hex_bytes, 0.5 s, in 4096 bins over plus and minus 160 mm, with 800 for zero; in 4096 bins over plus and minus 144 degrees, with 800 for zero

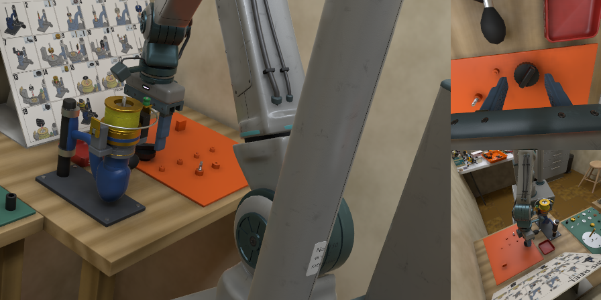R -53 512 1102, 0 100 1, -78 0 63, 56. Camera 564, 8 42 90, 98 -19 0

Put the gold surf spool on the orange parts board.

9DE6E32C08018028EE78B
